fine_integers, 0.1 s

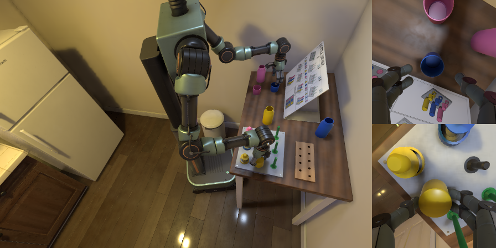R 302 -343 62, -1 1 -100, 82 57 0, 43, tips 0 -30 145, 12 31 146, -12 30 146. L 560 200 104, 0 0 -100, 0 100 0, 70, tips 0 44 146, 12 -43 147, -12 -43 147. Base. Camera 111 -768 994, -16 62 -77, 97 -4 -23
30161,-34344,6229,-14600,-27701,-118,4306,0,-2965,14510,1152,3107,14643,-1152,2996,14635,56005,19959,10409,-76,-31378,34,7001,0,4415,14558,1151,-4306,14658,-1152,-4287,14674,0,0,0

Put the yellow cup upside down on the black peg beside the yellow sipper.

30134,-34336,6196,-14602,-27695,-120,2849,0,-1694,14174,1152,1954,14429,-1151,1959,14435,56007,19948,10403,-75,-31377,30,7002,0,4440,14560,1152,-4334,14659,-1151,-4315,14676,0,-3,2
